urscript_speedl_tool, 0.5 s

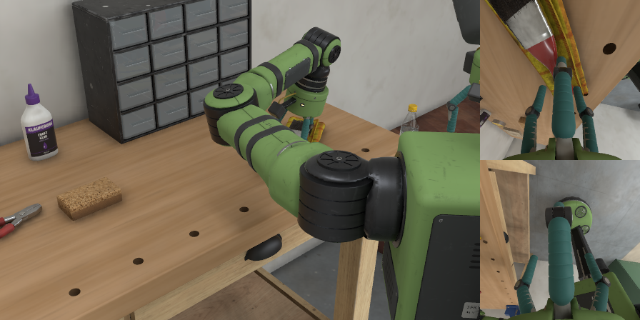R 430 512 957, 0 100 0, 100 0 -9, 102. L 106 638 1143, -21 98 4, 94 21 -26, 58. Camera 686, 0 51 86, 100 1 0

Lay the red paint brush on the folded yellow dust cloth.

speedl(in_tool([0.000, 0.000, 0.000, 0.00, 0.00, 0.00]), a=5) # right
rq_move(0) # right
speedl(in_tool([-0.075, -0.013, -0.161, 0.00, 0.00, 0.00]), a=5) # left
rq_move(109) # left
